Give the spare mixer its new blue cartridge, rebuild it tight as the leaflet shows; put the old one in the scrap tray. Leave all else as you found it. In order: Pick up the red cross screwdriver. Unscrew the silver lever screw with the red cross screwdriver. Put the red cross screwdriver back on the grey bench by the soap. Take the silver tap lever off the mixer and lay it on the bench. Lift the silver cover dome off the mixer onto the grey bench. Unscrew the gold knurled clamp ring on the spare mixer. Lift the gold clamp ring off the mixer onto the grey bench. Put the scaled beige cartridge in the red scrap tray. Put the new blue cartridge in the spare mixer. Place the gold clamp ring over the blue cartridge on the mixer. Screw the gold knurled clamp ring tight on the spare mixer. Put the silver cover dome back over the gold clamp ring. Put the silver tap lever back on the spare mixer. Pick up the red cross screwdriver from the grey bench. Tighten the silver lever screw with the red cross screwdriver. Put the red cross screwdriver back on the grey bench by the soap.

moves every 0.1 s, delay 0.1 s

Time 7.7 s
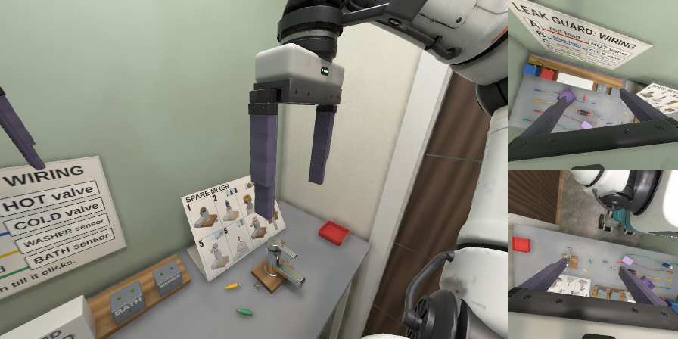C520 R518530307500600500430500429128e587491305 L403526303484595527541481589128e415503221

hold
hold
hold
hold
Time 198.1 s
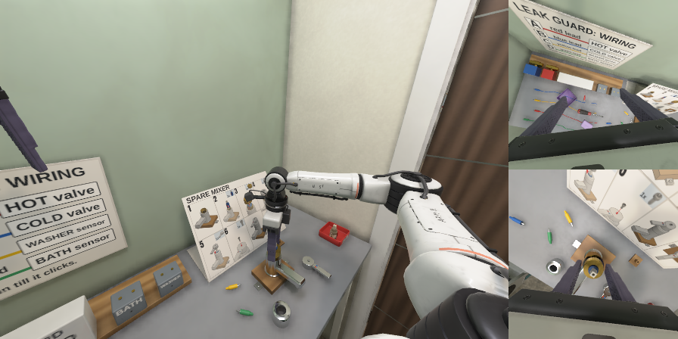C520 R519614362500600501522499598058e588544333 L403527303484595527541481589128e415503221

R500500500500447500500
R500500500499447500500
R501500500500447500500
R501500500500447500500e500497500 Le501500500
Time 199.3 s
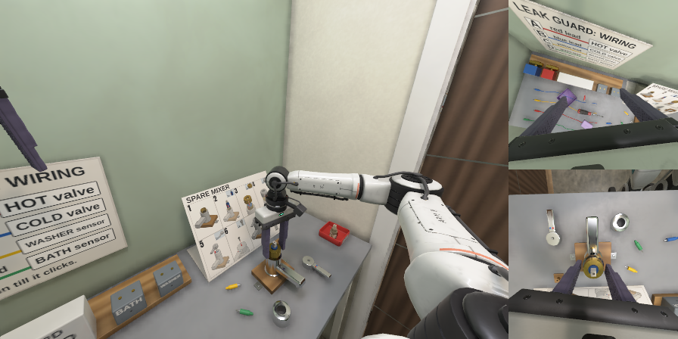C520 R520614362500600499426500433057e588544333 L403527303484595527541481589128e415503221

R499499500500484500500
R500500500
hold
hold
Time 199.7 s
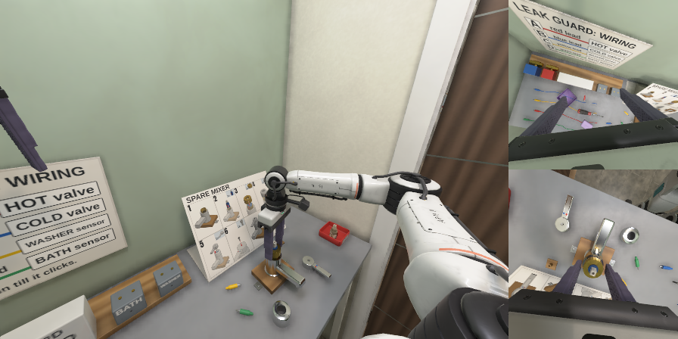C520 R519614362501600499442500419057e588544333 L403527303484595527541481589128e415503221

hold
hold
R501500500
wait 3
R500500500500500500477
hold
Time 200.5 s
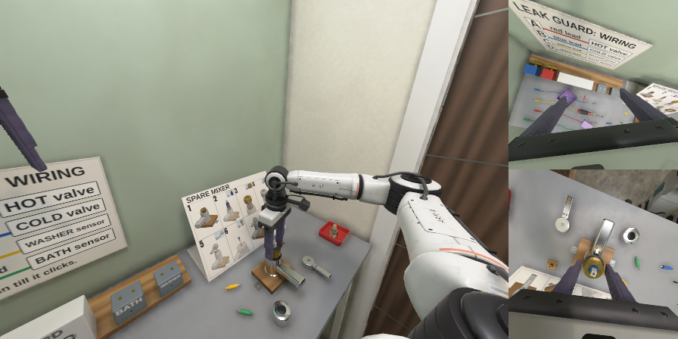C520 R520614362501600499441500419057e588544333 L403527303484595527541481589128e415503221

hold
hold
hold
hold
R500500500500506500500
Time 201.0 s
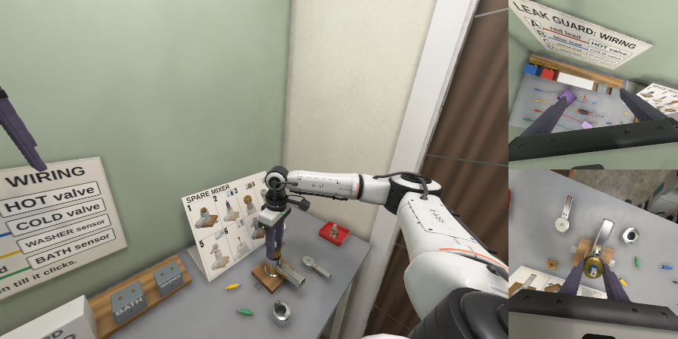C520 R520614362501600499441500419044e588544333 L403527303484595527541481589128e415503221

R500500500500517500500e500497499
R500500500500531500500e501496499
R500500500500543500500
R500500500500550500500
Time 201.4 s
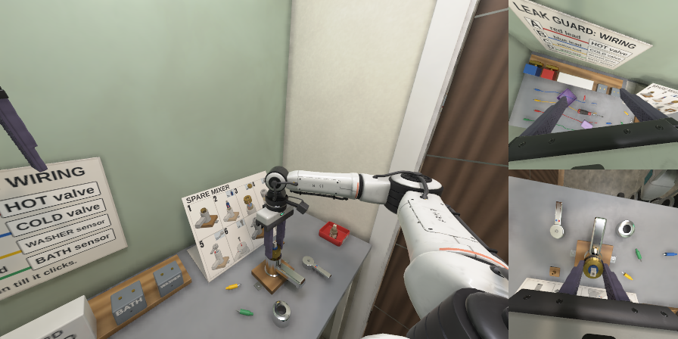C520 R520614362500600499422500437044e588544333 L403527303484595527541481589128e415503221

R500500501501553500500
R500500501501554500500
R500500501500554500500
R500500501500553500500
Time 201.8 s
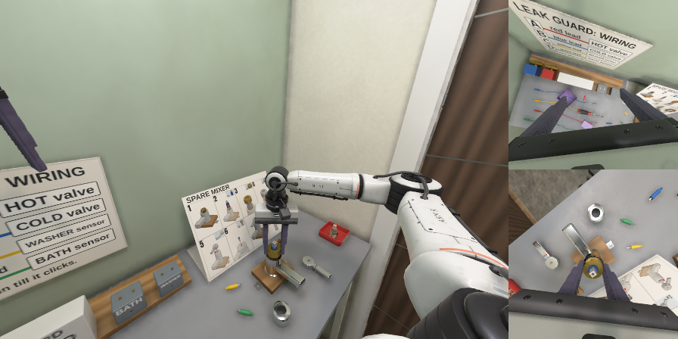C520 R519614362500600499401500512044e588544333 L403527303484595527541481589128e415503221

R501500501501553500500
R501500501500553500500e500497500 Le501500500
R501500501500554500500
R501500500500554499500
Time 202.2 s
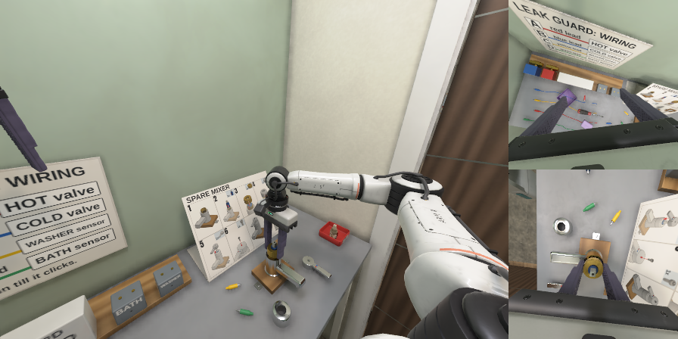C520 R519614362499600500441500580044e589544333 L403527303484595527541481589128e415503221

R501501500500553499500
R501501500500553500500
R501501500500553500500
R501501499500554499500
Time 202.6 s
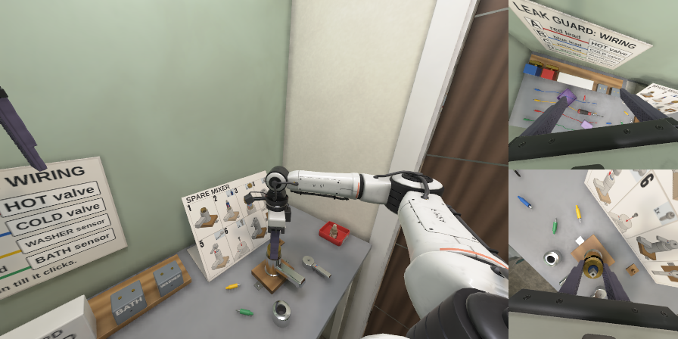C520 R519614363499600500519500598044e589544333 L403526303484595527541481589128e415503221

R501501499500554500500e499498500
R501501499500553500500e500497499
R501501499499553500500e500498500
R501501499499553500500
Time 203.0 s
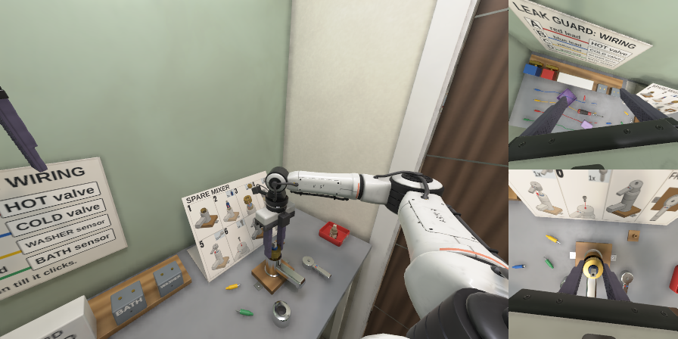C520 R519614363500600501585500553044e588543333 L403527303484595527541481589128e415503221

R501501499499553500500
R501501499499553500500
R500501499500553500500
R500500499500554500500
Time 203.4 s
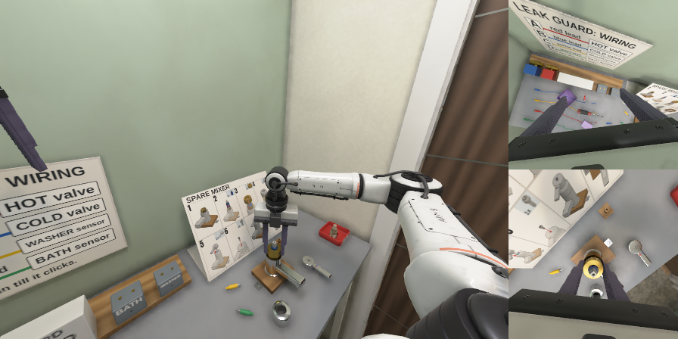C520 R519614363500600501597500474044e588544333 L403527303484595527541481589128e415503221

R500500499499554500500
R500500499500553500500
R500500499500553500500e500498499
R500500499500547501500e501497499
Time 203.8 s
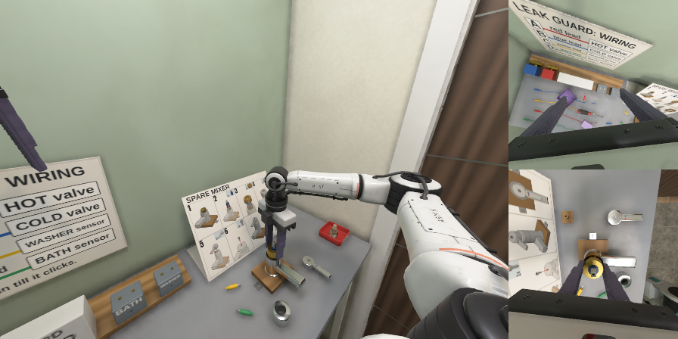C520 R520614363501600500537500407044e588544333 L403527303484595527541481589128e415503221

R500501499500536500500
R500501499500523500500
R500501499500510501500
hold
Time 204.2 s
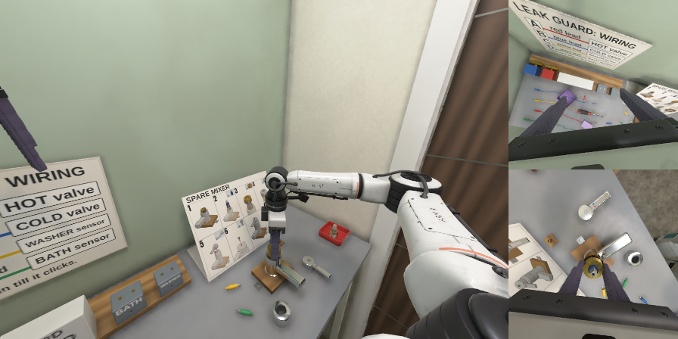C520 R520614362501600500492500400044e588543333 L403527303484595527541481589128e415503221

hold
R500500499500500500514
R500500499500500500513
hold
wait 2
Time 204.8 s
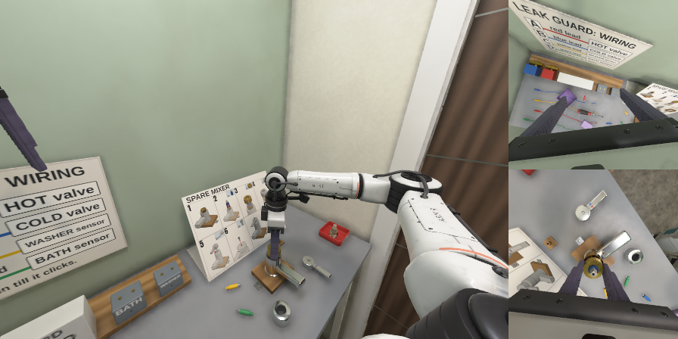C520 R520614362501600500489500401048e588543333 L403527303484595527541481589128e415503221

hold
R500500501500497501500
R500500500500488500500
R500500500500477500500
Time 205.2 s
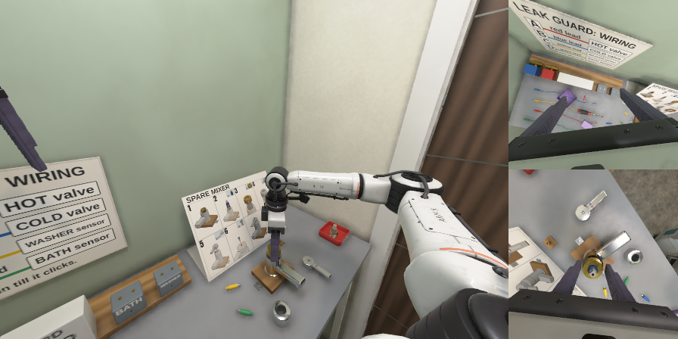C520 R520614362500600500491500400057e588543333 L403527303484595527541481589128e415503221

R499500500500463500500
R500500500500452500500
R500500500500447500500
R500500501500447500500
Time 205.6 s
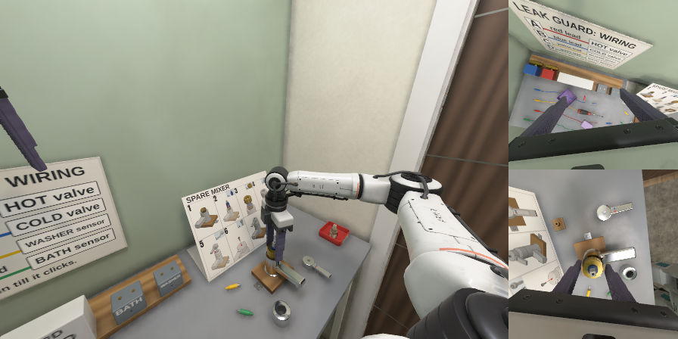C520 R520614362501600500552499415057e588544333 L403527303484595527541481589128e415503221

R500500501500447500500e500498499
R500500500500446500500e501497499
R500500500500446500500e501499499
R500500500500447500500e501500500
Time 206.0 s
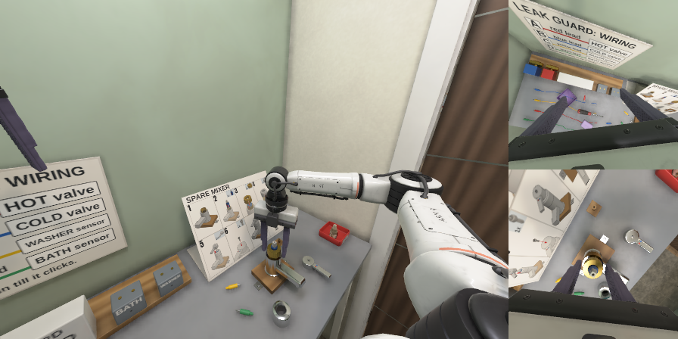C520 R519614363501600500598499481057e588543333 L403526303484595527541481589128e416503221

R500500500500447500500e501500500
R500500500500447500500e501500499
R500500500500447501500e501500499
R500500500500447500500
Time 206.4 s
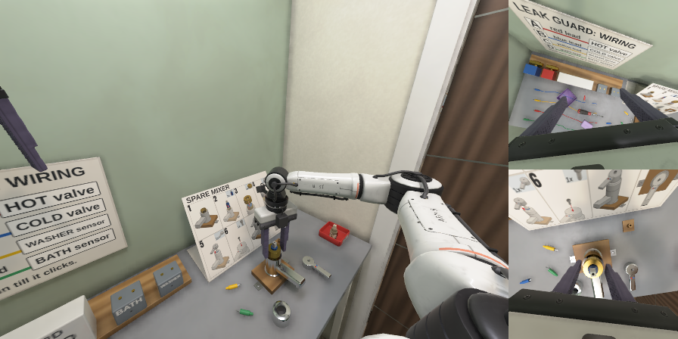C520 R519614363500600501587499550057e588543333 L403527303484595527541481589128e415503221

R500500500500447500500
R499500500500447500500
R500500500500447500500
R500500500500446500500
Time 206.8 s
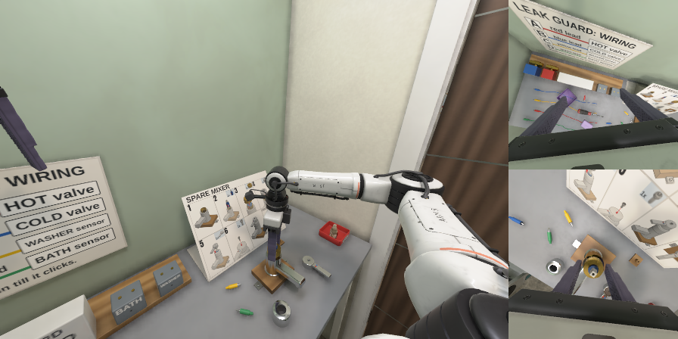C520 R519614362500600501522500597057e588543333 L403526303484595527541481589128e415503221

R501500500500446500500
R501500500500447500500
R500500500500447500500e499497499
R500501500500447500500
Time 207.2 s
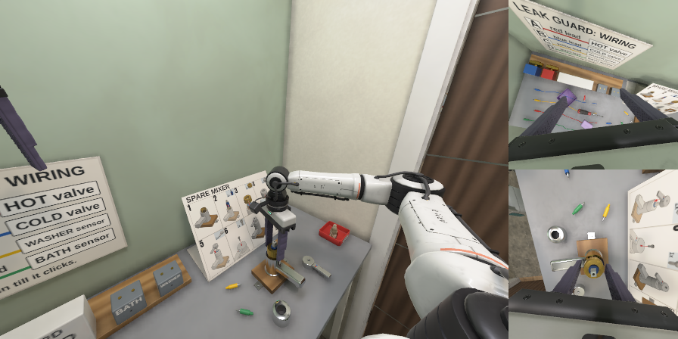C520 R519614362499600500443499582057e589544332 L403526303484595527541481589128e415503221

R499500501500447500500
R500501500500447499500
R500500500500447499500
R499499500500447500500
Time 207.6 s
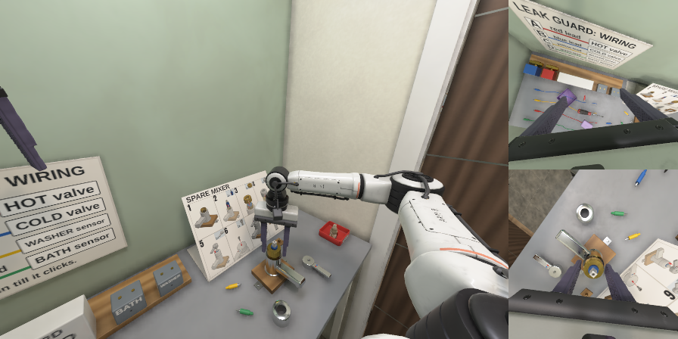C520 R519614362500600500401500515057e588544333 L403526303484595527541481589128e415503221

R500500500500447500500
R501500500500448500500
R501500500500458500500e500497499
R500500500500470500500
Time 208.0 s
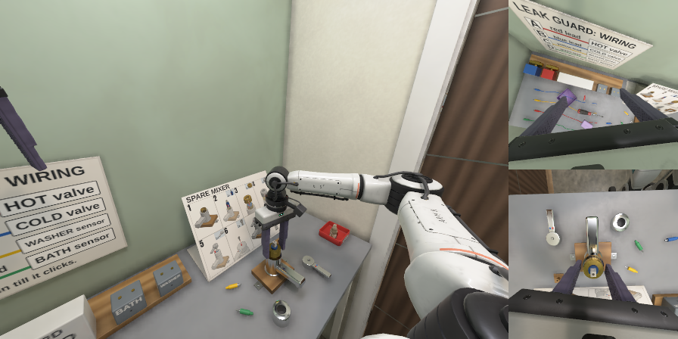C520 R520614362500600500421500438057e588544333 L403526303484595527541481589128e415503221

R499500500500484500500
hold
hold
R500500499500500500477
